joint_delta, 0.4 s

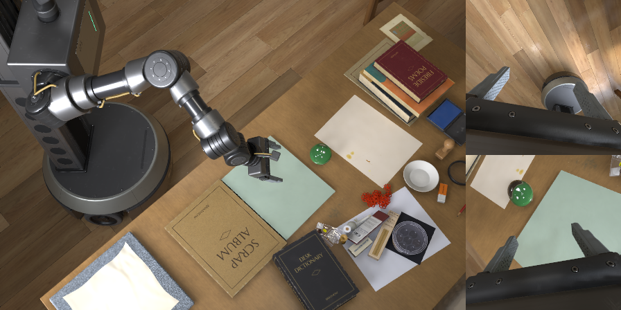R joints 114 -9 127 81 60 -9 19, 722 -344 854, 59 18 -79, 5 -98 -18, 92. L joints 124 39 -122 84 -83 27 130, 564 386 902, 0 0 -100, 0 -100 0, 110. Torso joints 545. Camera 650 -1066 2364, -4 44 -90, 100 3 -3

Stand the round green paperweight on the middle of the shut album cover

R455457500358410511554504 L500500500500500500501500
